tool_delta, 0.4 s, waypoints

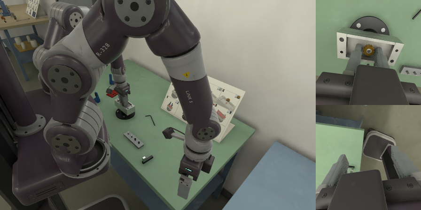R 109 516 316, 0 100 0, -47 0 -88, 94. L -180 713 930, 5 100 4, 68 -1 -73, 30. Base. Camera 1602, 2 62 79, 100 -3 0

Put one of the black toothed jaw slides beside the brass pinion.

R500500500 L488462466500500497503 B500500500
